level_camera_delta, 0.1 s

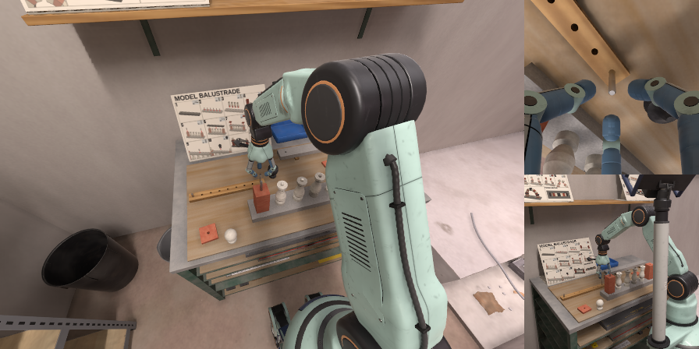R -7 547 478, 0 100 0, 79 0 61, 34, tips 0 -25 147, 22 13 147, -22 13 147. Base. Head -14 50. Camera 646, 0 77 64, 100 0 0

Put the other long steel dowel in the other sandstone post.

R500505500500500500501t500499500i501500500m500500500 B500500500 E500500
